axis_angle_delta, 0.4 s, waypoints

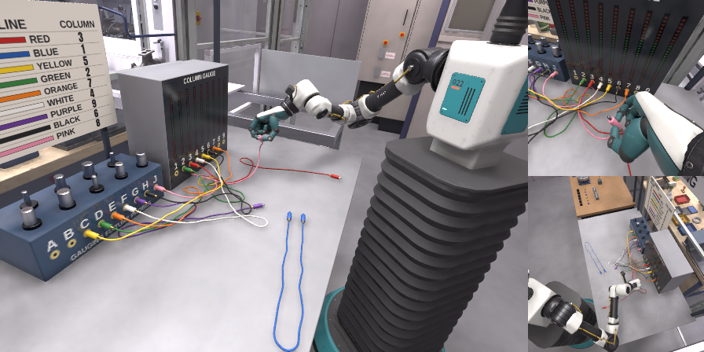R 458 -373 125, 36 32 -88, 67 -74 0, 2, tips 18 34 106, 19 57 108, 7 45 62, -11 43 56, -22 42 51. Base. Camera 824 501 515, -36 -80 -48, -93 37 8

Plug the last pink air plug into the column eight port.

position: 0.4 -1.1 0.5; rotation: 0.13 0.10 -0.99 7.6; gripper: 0.0; thumb: 0.0 0.5 -0.2; index: 0.1 -0.5 -0.3; middle: 0.0 0.0 0.0; ring: 0.0 0.0 0.0; little: 0.1 -0.1 0.1
base: 0.0 0.0 0.0
